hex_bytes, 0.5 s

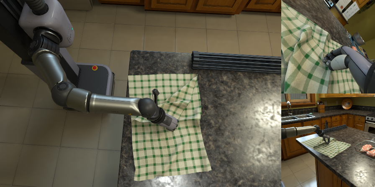R 120 839 152, 4 100 2, 91 -3 -41, 0, tips 17 43 100, 18 51 106, 5 43 103, -10 42 102. Camera 1767, 0 95 33, 100 0 0

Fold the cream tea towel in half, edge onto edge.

8387C4674800800800FFF800800800800800800800800800800800800
